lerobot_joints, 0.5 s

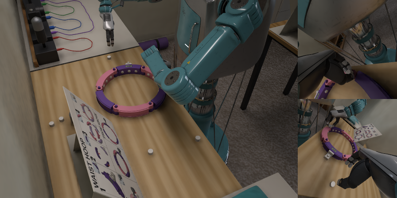R joints 19 44 -11 97 80 -86 -65, 411 -300 126, 0 -1 -100, 17 98 -1, 53, tips 15 13 125, 21 80 125, 4 81 126. L joints 61 24 -101 109 80 -53 -57, 224 1 61, 4 -2 -100, 71 70 1, 13, tips 15 -32 124, 21 -60 125, 4 -62 125. Torso joints 354. Base. Camera 555 922 897, -20 -68 -70, -96 27 0
{"right_j1.pos": 19.4, "right_j2.pos": 44.2, "right_j3.pos": -11.1, "right_j4.pos": 97.0, "right_j5.pos": 79.8, "right_j6.pos": -85.8, "right_j7.pos": -64.7, "right_grip.pos": 55, "right_thumb_x.pos": 15.2, "right_thumb_y.pos": 12.9, "right_thumb_z.pos": 124.5, "right_index_x.pos": 21.2, "right_index_y.pos": 80.2, "right_index_z.pos": 125.4, "right_middle_x.pos": 4.4, "right_middle_y.pos": 80.7, "right_middle_z.pos": 125.7, "left_j1.pos": 61.2, "left_j2.pos": 24.2, "left_j3.pos": -100.7, "left_j4.pos": 109.2, "left_j5.pos": 80.2, "left_j6.pos": -53.3, "left_j7.pos": -56.6, "left_grip.pos": 14, "left_thumb_x.pos": 15.4, "left_thumb_y.pos": -32.5, "left_thumb_z.pos": 123.9, "left_index_x.pos": 21.2, "left_index_y.pos": -59.6, "left_index_z.pos": 124.7, "left_middle_x.pos": 4.3, "left_middle_y.pos": -61.8, "left_middle_z.pos": 125.0, "t1.pos": 354.3, "forward.pos": 0.0, "left.pos": 0.0, "turn_left.pos": 0.0}

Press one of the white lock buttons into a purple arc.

{"right_j1.pos": 19.4, "right_j2.pos": 44.2, "right_j3.pos": -11.1, "right_j4.pos": 97.0, "right_j5.pos": 79.9, "right_j6.pos": -85.8, "right_j7.pos": -64.7, "right_grip.pos": 55, "right_thumb_x.pos": 15.2, "right_thumb_y.pos": 12.9, "right_thumb_z.pos": 124.5, "right_index_x.pos": 21.1, "right_index_y.pos": 80.4, "right_index_z.pos": 125.4, "right_middle_x.pos": 4.4, "right_middle_y.pos": 80.8, "right_middle_z.pos": 125.7, "left_j1.pos": 60.6, "left_j2.pos": 24.1, "left_j3.pos": -101.0, "left_j4.pos": 108.2, "left_j5.pos": 80.1, "left_j6.pos": -53.0, "left_j7.pos": -57.5, "left_grip.pos": 1, "left_thumb_x.pos": 17.3, "left_thumb_y.pos": -47.4, "left_thumb_z.pos": 118.9, "left_index_x.pos": 20.6, "left_index_y.pos": -51.7, "left_index_z.pos": 121.9, "left_middle_x.pos": 3.9, "left_middle_y.pos": -55.9, "left_middle_z.pos": 122.3, "t1.pos": 354.2, "forward.pos": 0.0, "left.pos": 0.0, "turn_left.pos": 0.0}
